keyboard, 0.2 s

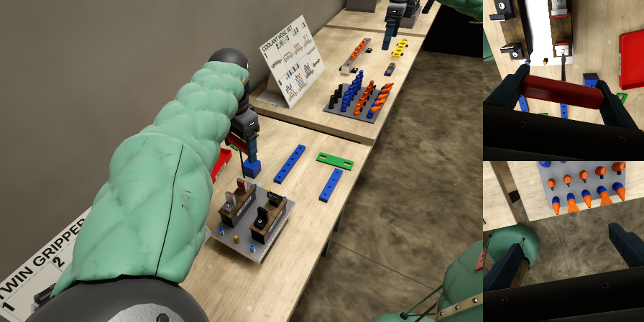R 473 420 979, 0 100 0, 54 0 84, 110. L -53 459 516, 0 100 0, -64 0 77, 83. Base. Camera 738, -7 70 72, 99 11 0

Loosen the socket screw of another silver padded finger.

L> d1 r3 e22 x23
